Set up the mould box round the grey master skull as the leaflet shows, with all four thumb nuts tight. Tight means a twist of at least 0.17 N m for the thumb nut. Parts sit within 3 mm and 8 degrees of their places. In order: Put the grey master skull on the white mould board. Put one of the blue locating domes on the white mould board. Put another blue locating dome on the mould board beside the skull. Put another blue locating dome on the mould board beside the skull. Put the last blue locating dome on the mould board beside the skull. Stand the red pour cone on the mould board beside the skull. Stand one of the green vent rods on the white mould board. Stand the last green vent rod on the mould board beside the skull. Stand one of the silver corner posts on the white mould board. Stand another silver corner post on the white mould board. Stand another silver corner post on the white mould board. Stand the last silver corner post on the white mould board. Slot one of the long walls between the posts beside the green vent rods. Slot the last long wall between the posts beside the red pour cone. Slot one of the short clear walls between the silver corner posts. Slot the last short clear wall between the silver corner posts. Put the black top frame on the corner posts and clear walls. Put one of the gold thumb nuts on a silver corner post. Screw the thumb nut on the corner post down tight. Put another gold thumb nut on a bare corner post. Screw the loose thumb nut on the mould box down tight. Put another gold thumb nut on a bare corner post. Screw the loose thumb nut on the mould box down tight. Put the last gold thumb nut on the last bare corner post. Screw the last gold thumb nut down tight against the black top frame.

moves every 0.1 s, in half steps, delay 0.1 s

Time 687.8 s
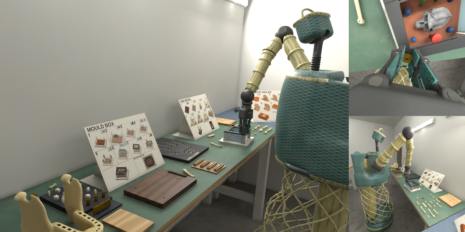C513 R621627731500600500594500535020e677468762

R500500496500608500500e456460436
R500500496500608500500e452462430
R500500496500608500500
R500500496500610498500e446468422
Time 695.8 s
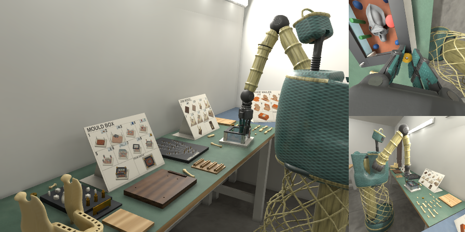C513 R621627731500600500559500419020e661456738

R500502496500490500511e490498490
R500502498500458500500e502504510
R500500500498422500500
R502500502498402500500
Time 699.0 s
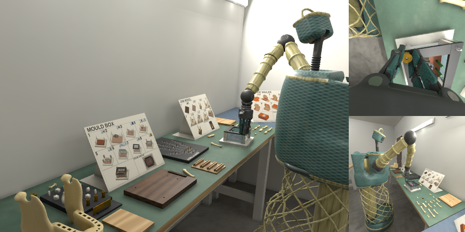C513 R621627730500600500455500589020e688481777

R500500498502602500500
R500500498500602500500e482474474
R500500498500602500500e480474474
R500500498500602500500e476472470
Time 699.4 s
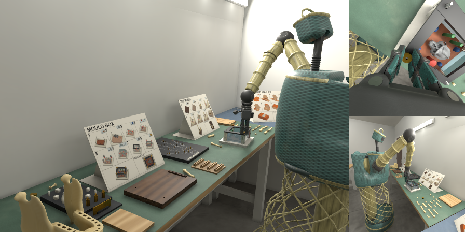C513 R621627731500600500531500595020e684476772

R500500498502602500500e474470464
R500500498502602500500
R500500498500602500500e468466454
R500500498500602500500e464466452
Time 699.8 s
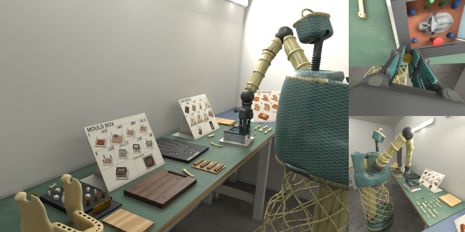C513 R621627731500600500588500547020e678469763

R500500498500596500500e462466450
R500500498500562500500
hold
R500500500500484500500
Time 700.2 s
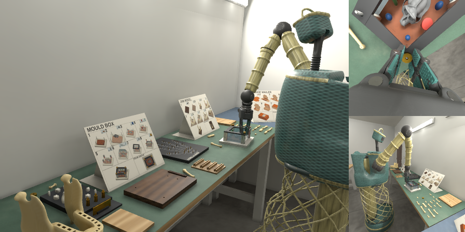C513 R621627731500600500600500504021e673464757

hold
hold
R500498498500498500500
hold
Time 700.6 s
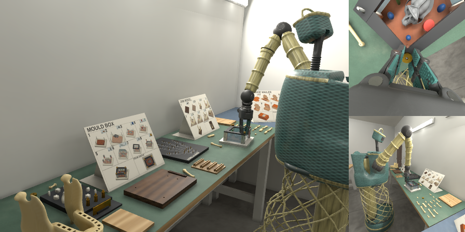C513 R621627731500600500599500511021e673465757

R500498498500516500500e496496494
R500498498500548500500
R500498498500556500500e480482466
hold
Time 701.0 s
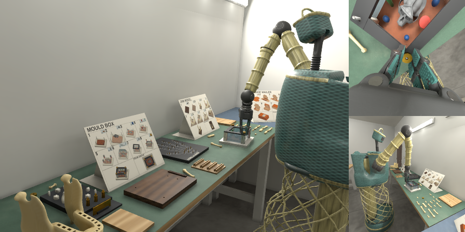C513 R621627731500600500599500487020e670462753

R500498498500512500500
hold
hold
R500498498500506500523
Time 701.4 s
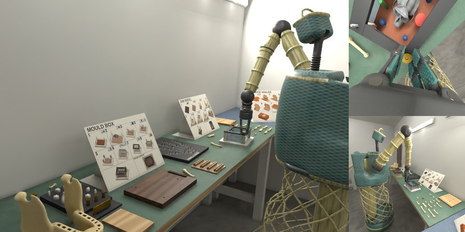C513 R621627731500600500599500484020e670462753

hold
hold
hold
hold
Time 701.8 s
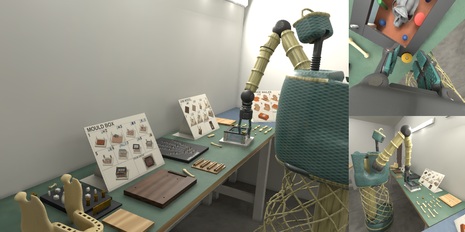C513 R621627730500600500598500482043e670462752

hold
R500490504
R502470506
R506462516500494500500
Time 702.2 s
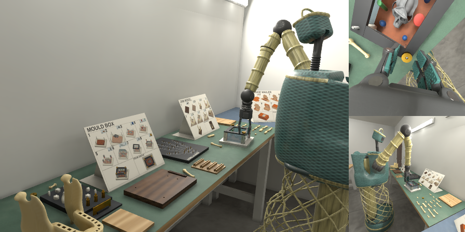C513 R621625731500600500598500482044e671462752

R512470530500484500500e574508538
R516480550500470500500e586524553
R524488572500456498500e600536565
R531492584500448498500e608546565
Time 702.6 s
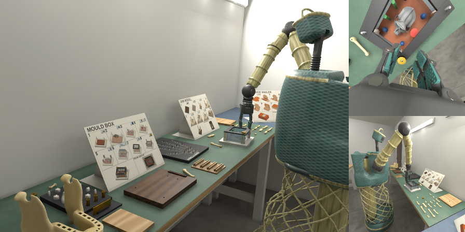C513 R625619742500600500600500503044e693465764

R533496588500440500500e608552561
R531498588502438500500e602554551
R529500584502438500500e590552541
R527500582502436500500e584552533
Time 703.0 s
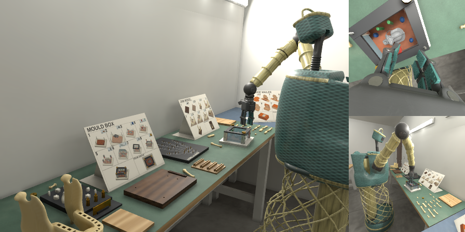C513 R631619758499600499591501542043e712474774

R526498578502436500500e578550528
R528498578502436498500e572550524
R528498578502438498500e566548520
R526500578502438500500e562548516
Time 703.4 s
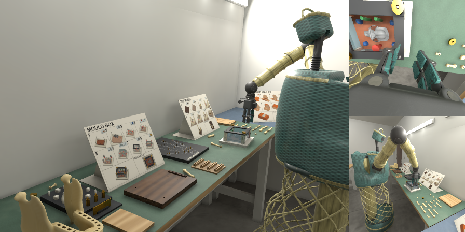C513 R638619778500600499556501583044e735489782

R526498580502438500500e560548514
R529498582502438498500e554548512
R529502584502438498500e548546510
R529506582502440500500e542546510
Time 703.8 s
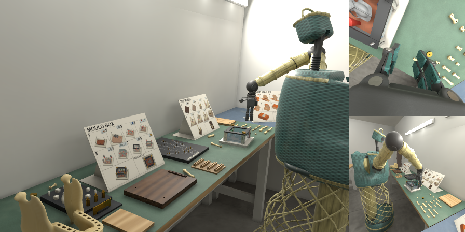C513 R645619795500600499512501599043e748501784

R528510580502444500500e536540508
R524514572504452500500e524538508
R518520560504460498500e516534510
R514524546502470498500e506526510
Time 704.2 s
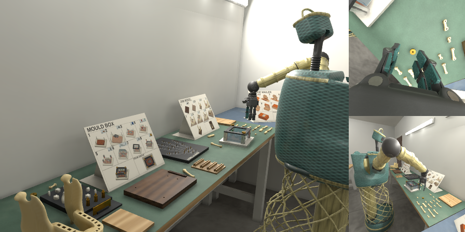C513 R650622810500600500479500598044e753508786

R510526532502480500500
R506530522502488500500
R504538514
R502542508
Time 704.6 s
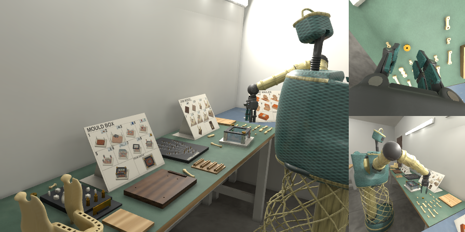C513 R652628817500600500465500594044e754513788

R500538502
R500530500e494514508
R500522498
R500514498
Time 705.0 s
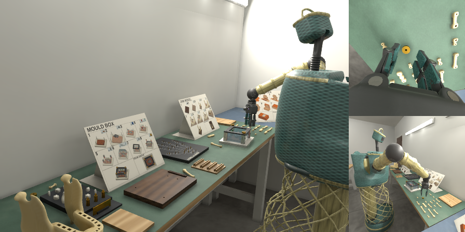C513 R652636817500600500466500594044e751515790

hold
hold
hold
hold
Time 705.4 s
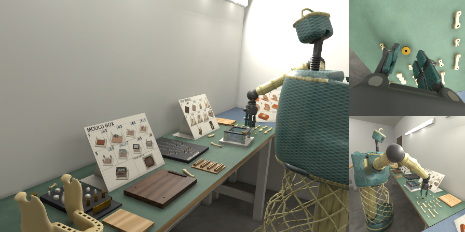C513 R652638817500600500466500594044e750516790

hold
R498512498500500500490
R500526496
R500532496
R500532496
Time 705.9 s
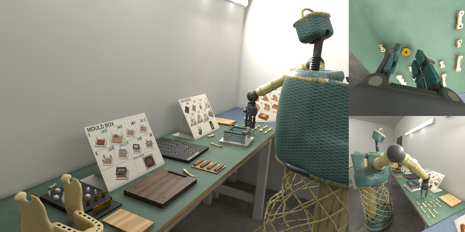C513 R652642817500600500466500594033e748517792

R500526498e492516508
R500522498e498514506
R500516500e496508504
R498512498e496506504
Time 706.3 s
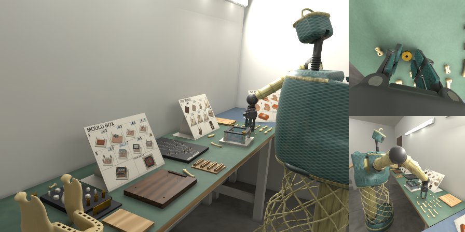C513 R652647817500600500466500594034e747519793

R498506498e498502502
hold
hold
hold
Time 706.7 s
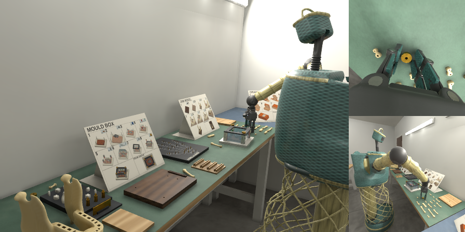C513 R652649817500600500466500594034e746519793

R500498498500500500466
hold
hold
hold
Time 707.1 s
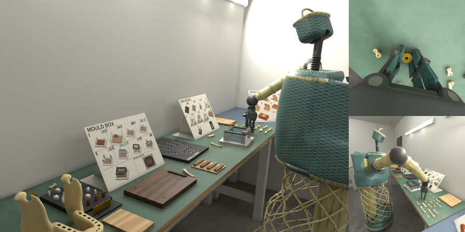C513 R652649817500600500466500594021e746519793

R498496500
R498484500
R500468498
R500450498
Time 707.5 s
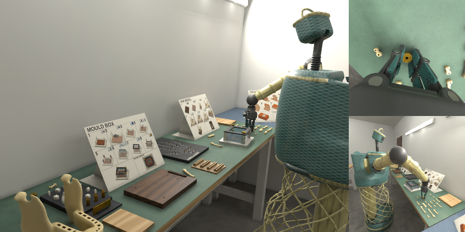C513 R652646817500600500466500594020e746519793

R500436498
R500420496e534480480
R498414492e534482480
R496428482498494500500
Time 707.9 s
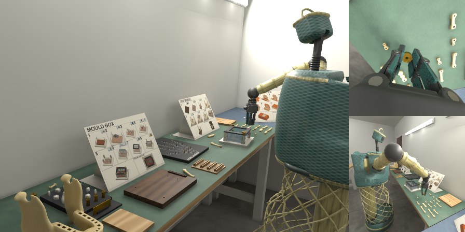C513 R652629816499600501466499594020e754514788

R492450468498486498500
R486464452500472498500
R484470438500460500500e506488492
R482476426500450500500e504496496
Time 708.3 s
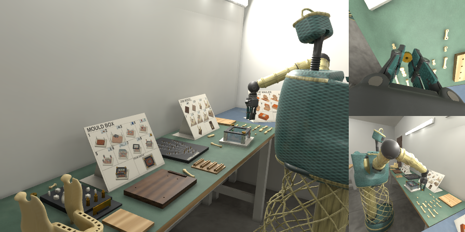C513 R650621808500600500451500587020e756511786

R480482420500442500500e496496500
R480492420498438500500e488494502
R480496422498438500500e484490502
R482498424498440500500e480492504
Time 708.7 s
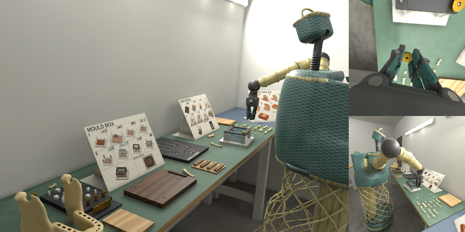C513 R645618789500600500416500553020e754508786

R482500426498442500500e476492506
R482502430498448500500e474492506
R484500436500454500500e474490504
R486500442500462500500e474492504
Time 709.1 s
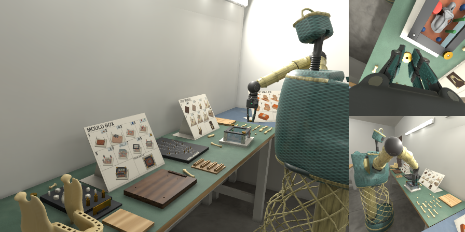C513 R642618774500600500401500516020e748505787

R488502450498470500500
R490504460498476500500
R490504466498480502500
R492506476500486502500
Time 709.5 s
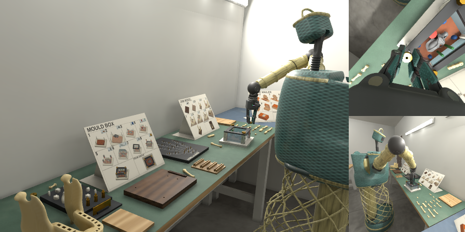C513 R639619765500600500400500496020e742503788

R496508484500492500500
R498504490
hold
hold
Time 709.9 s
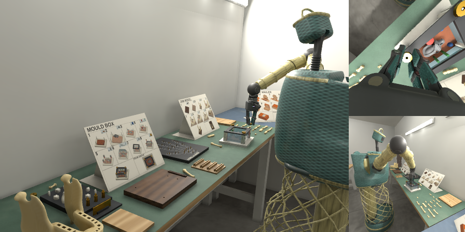C513 R639620763500600500400500493020e740503788

hold
hold
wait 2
R500502502
R500504506
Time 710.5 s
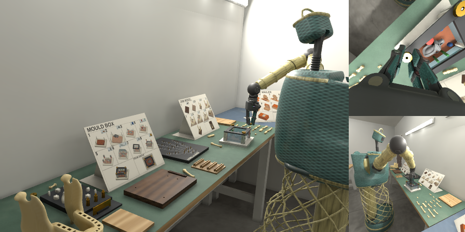C513 R639620763500600500400500493020e740503788

R498506508
R498506506
R498506506
R498506508
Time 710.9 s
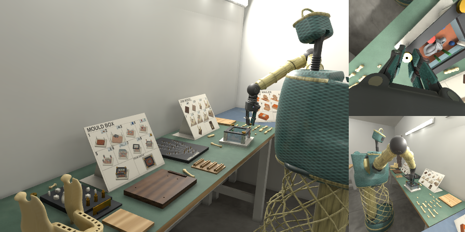C513 R639621765500600500400500493020e740503788

R498506508
R500508506
R500510502
R500510498
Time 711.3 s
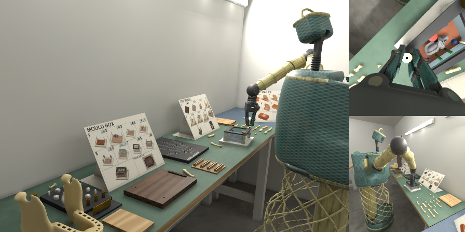C513 R638623766500600500400500493020e739504789

R498510498e496508506
R498510500
R500510500
R500510500
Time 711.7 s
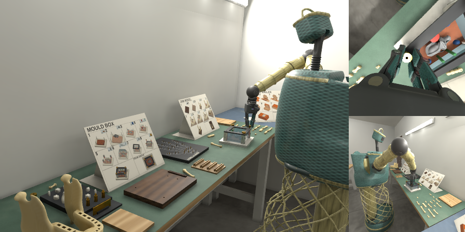C513 R638625766500600500400500493020e738506790

R498510498
R498500500
hold
hold
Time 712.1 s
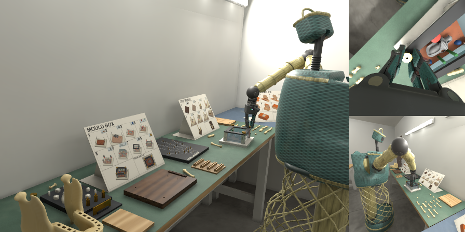C513 R638626766500600500400500493020e738505790

hold
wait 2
R498500500500542500500
R498500500500586500500e490488496
R498502500502604500500
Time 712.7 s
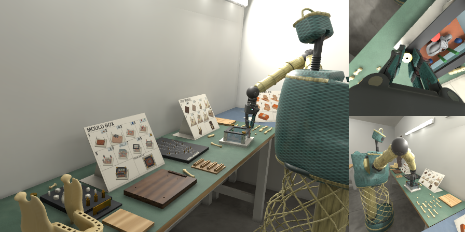C513 R638626766500600500400500505020e737505790

R498502500502606500500e488486496
R498502500500606500500
R498502500500604502500e488482492
R498502500500604500500e486482494
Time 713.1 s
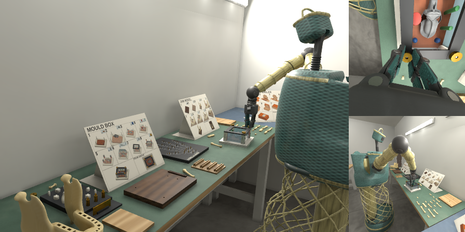C513 R638626766500600500433500575020e735501789

R498502500500604500500e486484494
R498502500500606500500e484480492
R498502500500604500500e482480492
R498502500502604500500e482478490
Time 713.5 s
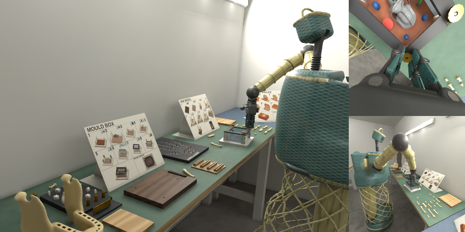C513 R639626766500600500515500599020e732496786

R498502500502606500500
R498502500500606500500e480476488
R498502498500604500500e480478490
R498502498502604502500e476474488
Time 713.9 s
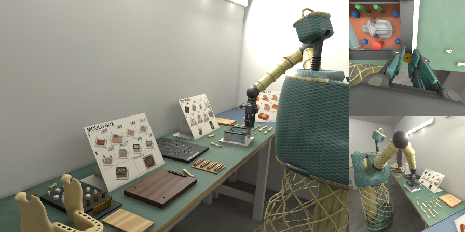C513 R639626766500600500581500558020e728491784

R498504498500604500500
R498504498500604500500e470470484
R498504498500606500500
R498504498500606500500e468468480
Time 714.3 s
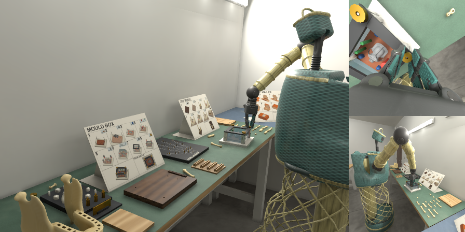C513 R639626766500600500599500484020e722483780

R498504498500604500500
R498504498500604500500e460464476
R498504498500598500500e458466476
R498504498500560500500
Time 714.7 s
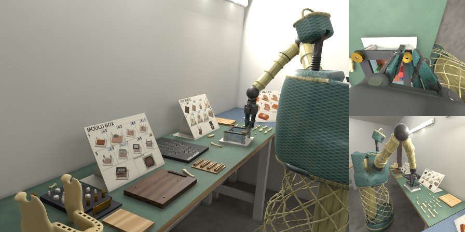C513 R639626766500600500565500424020e716478776

hold
R498504498500504500500
hold
hold
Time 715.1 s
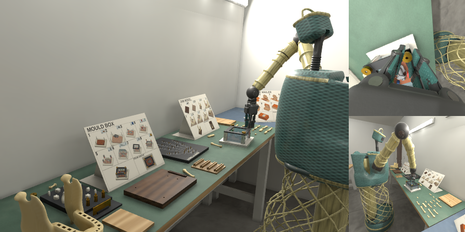C513 R639626766500600500543500410020e713474774

R498500500
hold
hold
hold
hold
hold
R500500500
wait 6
R498502498500498500514
R498502498500490500511
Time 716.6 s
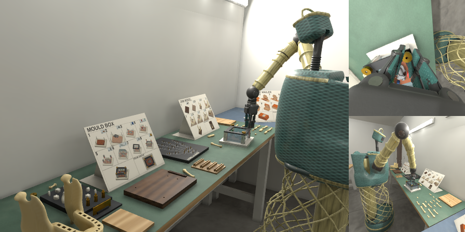C513 R639626766500600500543500410020e713474774

R498502498500454500500e518518514
R500498500500416500500e538534526
R502498500500400500500e544540528
R500498500500396500500e538538526
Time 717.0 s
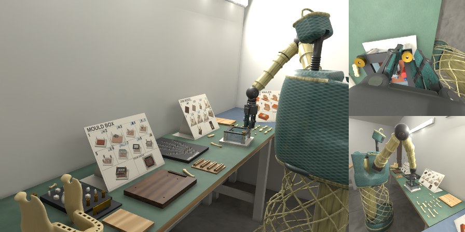C513 R638626766500600500577500436031e719480778

R498500498500396500500e532536522
R498500498500398500500e528534520
R500500500500398500500e528532518
R500498500500398500500e524530516
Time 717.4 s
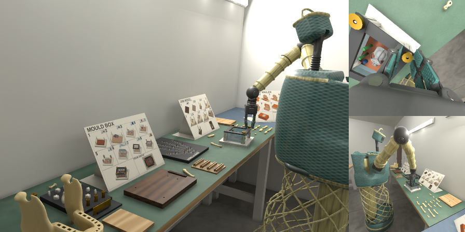C513 R638626766500600500600500510031e726488783

R500500500500396500500e522530516
R500500498500396500500e520528514
R498500498500398500500e516526512
R500500500500398498500e516526512
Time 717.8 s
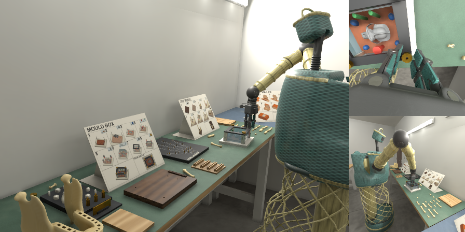C513 R638626766500600500571501571031e730493785

R500498500500398500500
R500500498500398500500e518522510
R500500498500396500500
R500500500500396500500e512520508
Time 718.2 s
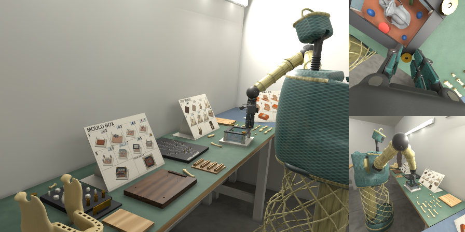C513 R638626766500600500501500600031e733498787

R498500500500396500500e512520508
R500500498500396500500e510520508
R500498498500398500500
R500498498500398500500e510516506
